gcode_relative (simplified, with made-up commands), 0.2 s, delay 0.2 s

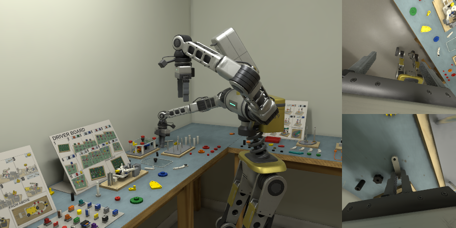R 404 -597 16, 9 6 -99, -56 83 0, 12. L 402 236 462, 0 0 -100, 0 -100 0, 110. Base. Camera 628 1458 629, -14 -97 -19, -99 15 -2

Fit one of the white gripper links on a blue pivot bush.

T1 G91 G1 X0.0 Y0.0 Z21.9 A0.0 B0.0 C1.0 S0.0
